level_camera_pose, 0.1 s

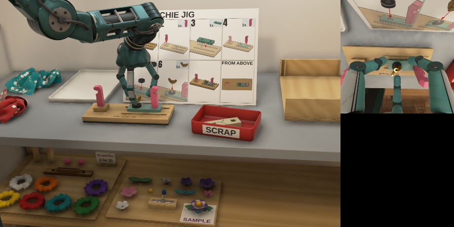R -127 472 1132, 0 100 0, 77 0 -63, 54, tips 0 -35 152, 31 18 152, -30 17 153. Camera 541, -3 43 90, 100 6 0
R468618533500600500577500437054t500500500i500500500m500500500

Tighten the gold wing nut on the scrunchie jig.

R468618534500600500577500437055i500500501m500501500
